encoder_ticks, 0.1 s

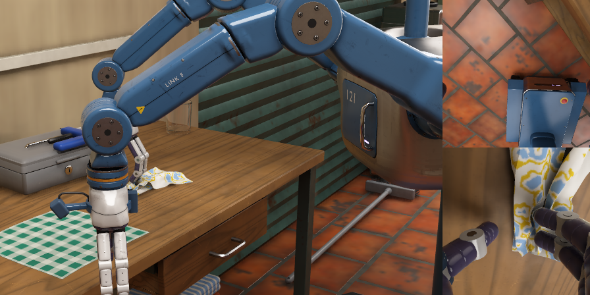R joints 127 18 76 -9 -56 -157, 587 -337 34, -12 7 -99, -85 52 14, 32, tips 0 -25 146, 12 24 147, -12 24 146. L joints 125 0 66 0 -57 90, 660 225 70, 0 0 -100, 0 -100 0, 126, tips 0 75 145, 12 -74 147, -12 -74 147. Torso joints 616. Camera 717 1200 567, -21 -93 -29, -98 22 1
3491,2248,2913,1943,1405,266,32,0,-25,146,12,24,147,-12,24,146,3467,2048,2801,2047,1394,3073,126,0,75,145,12,-74,147,-12,-74,147,616

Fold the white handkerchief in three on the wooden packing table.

3538,2249,2979,1908,1454,308,29,0,-22,145,12,22,147,-12,23,146,3471,2049,2806,2047,1397,3072,126,0,75,145,12,-74,147,-12,-74,147,616
